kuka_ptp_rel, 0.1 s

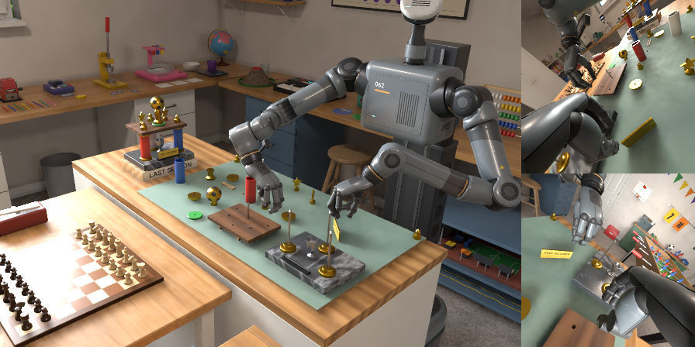R joints 49 37 -38 82 87 -76 -48, 617 -83 124, -1 2 -100, 5 100 2, 24, tips 16 26 123, 25 67 125, 6 67 124, -13 40 67. L joints 9 39 -36 134 30 -71 13, 455 72 107, 5 -3 -100, -72 69 -6, 21, tips 17 -28 123, 25 -66 124, 6 -66 124, -13 -40 66. Torso joints 634. Base. Camera 1521 832 799, -63 -66 -40, -73 68 2

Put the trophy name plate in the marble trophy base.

R: PTP_REL {A1 0.56, A2 -0.17, A3 0.11, A4 -1.81, A5 -0.79, A6 0.69, A7 1.40}
R: GRIP(24.0)
L: PTP_REL {A1 -0.50, A2 -0.38, A3 -0.99, A4 -0.46, A5 -1.27, A6 0.74, A7 0.16}
L: GRIP(21.9)
